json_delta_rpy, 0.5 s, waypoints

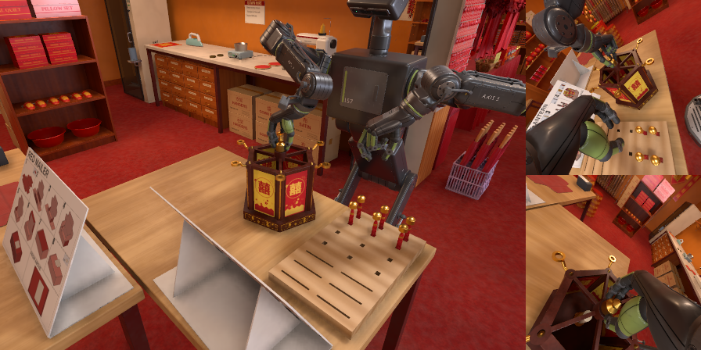R 470 -52 206, 0 -1 -100, -6 -100 1, 24, tips 12 26 123, 26 65 125, 6 66 125, -11 43 56, -22 41 51. L 400 218 237, 0 1 -100, -49 87 1, 24, tips 15 -27 124, 24 -67 125, 6 -66 126, -10 -40 66, -22 -39 60. Base. Camera 1169 531 626, -63 -59 -50, -68 73 0

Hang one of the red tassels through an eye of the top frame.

{"right": {"position": {"x": -0.9, "y": -0.6, "z": 60.6}, "rotation": {"roll": 0.0, "pitch": 0.0, "yaw": -0.1}, "grip": 0.55, "thumb": {"thumb_x": 3.1, "thumb_y": -13.4, "thumb_z": 0.4}, "index": {"index_x": -1.6, "index_y": 15.9, "index_z": -0.3}, "middle": {"middle_x": 0.4, "middle_y": 15.8, "middle_z": 0.2}, "ring": {"ring_x": 0.1, "ring_y": -2.1, "ring_z": 5.7}, "little": {"little_x": 0.9, "little_y": -2.2, "little_z": 5.1}}, "left": {"position": {"x": -0.2, "y": 0.3, "z": -0.3}, "rotation": {"roll": 0.1, "pitch": 0.0, "yaw": 0.0}, "thumb": {"thumb_x": 0.0, "thumb_y": 0.1, "thumb_z": -0.6}, "index": {"index_x": 0.0, "index_y": -0.1, "index_z": 0.0}, "ring": {"ring_x": 0.0, "ring_y": 0.0, "ring_z": -0.8}, "little": {"little_x": 0.2, "little_y": 0.0, "little_z": 0.1}}, "base": {"forward": 0.0, "left": -0.1, "turn_left": 0.0}}
